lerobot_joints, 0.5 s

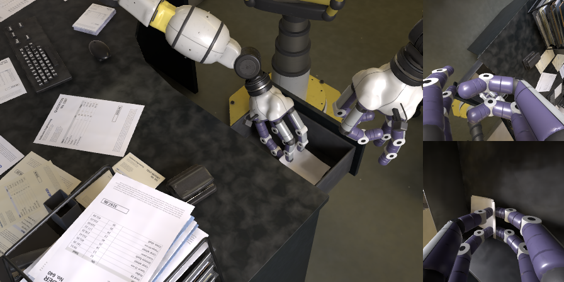R joints 109 14 -117 112 -112 34 46, 614 157 570, 23 53 -82, -33 -75 -58, 0, tips 29 -11 236, 29 13 236, -29 14 236, -29 -11 236. L joints 127 44 -106 79 -55 81 -34, 824 321 947, 16 -39 -91, 33 -84 42, 52, tips 29 -40 151, 29 -117 235, -29 -117 234, -29 -34 156. Torso joints 319. Camera 1645 353 1938, -56 -26 -78, -36 93 -6
{"right_j1.pos": 109.4, "right_j2.pos": 13.7, "right_j3.pos": -116.8, "right_j4.pos": 112.4, "right_j5.pos": -111.7, "right_j6.pos": 34.5, "right_j7.pos": 46.4, "right_grip.pos": 0, "right_thumb_x.pos": 29.2, "right_thumb_y.pos": -11.3, "right_thumb_z.pos": 236.2, "right_index_x.pos": 29.5, "right_index_y.pos": 13.4, "right_index_z.pos": 236.0, "right_middle_x.pos": -29.5, "right_middle_y.pos": 13.9, "right_middle_z.pos": 235.9, "right_ring_x.pos": -29.5, "right_ring_y.pos": -11.1, "right_ring_z.pos": 236.4, "left_j1.pos": 127.0, "left_j2.pos": 43.6, "left_j3.pos": -105.8, "left_j4.pos": 78.8, "left_j5.pos": -54.5, "left_j6.pos": 81.1, "left_j7.pos": -33.9, "left_grip.pos": 26, "left_thumb_x.pos": 29.5, "left_thumb_y.pos": -39.6, "left_thumb_z.pos": 150.9, "left_index_x.pos": 29.5, "left_index_y.pos": -117.3, "left_index_z.pos": 234.5, "left_middle_x.pos": -29.5, "left_middle_y.pos": -117.0, "left_middle_z.pos": 234.3, "left_ring_x.pos": -29.5, "left_ring_y.pos": -34.4, "left_ring_z.pos": 156.0, "t1.pos": 319.3}

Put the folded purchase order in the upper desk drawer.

{"right_j1.pos": 109.5, "right_j2.pos": 13.7, "right_j3.pos": -116.9, "right_j4.pos": 112.4, "right_j5.pos": -111.6, "right_j6.pos": 34.5, "right_j7.pos": 46.3, "right_grip.pos": 50, "right_thumb_x.pos": 29.2, "right_thumb_y.pos": -63.0, "right_thumb_z.pos": 235.2, "right_index_x.pos": 29.5, "right_index_y.pos": 67.2, "right_index_z.pos": 234.4, "right_middle_x.pos": -29.5, "right_middle_y.pos": 67.4, "right_middle_z.pos": 234.3, "right_ring_x.pos": -29.5, "right_ring_y.pos": -64.9, "right_ring_z.pos": 234.9, "left_j1.pos": 127.0, "left_j2.pos": 43.6, "left_j3.pos": -105.8, "left_j4.pos": 78.7, "left_j5.pos": -54.5, "left_j6.pos": 81.2, "left_j7.pos": -33.9, "left_grip.pos": 26, "left_thumb_x.pos": 29.5, "left_thumb_y.pos": -39.5, "left_thumb_z.pos": 150.9, "left_index_x.pos": 29.5, "left_index_y.pos": -116.7, "left_index_z.pos": 234.6, "left_middle_x.pos": -29.5, "left_middle_y.pos": -116.7, "left_middle_z.pos": 234.6, "left_ring_x.pos": -29.5, "left_ring_y.pos": -34.3, "left_ring_z.pos": 155.9, "t1.pos": 319.3}
